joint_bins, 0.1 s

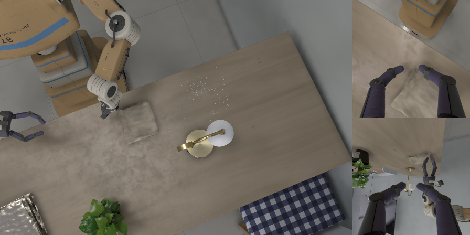R joints 97 44 -90 115 -30 -3 5, 470 -42 966, 37 80 -47, -91 42 0, 23, tips 0 -20 146, 0 20 147. L joints 105 25 -108 77 -72 24 88, 456 199 810, -9 -22 -97, -56 82 -13, 32, tips 0 25 146, 0 -24 147. Torso joints 380. Camera 772 382 1937, -16 6 -99, 37 93 0

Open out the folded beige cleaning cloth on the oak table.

129 128 128 128 127 128 129 48 128 128 128 128 128 128 136 120 120 123 124 128 136 64 128 128 128 128 128 128 127
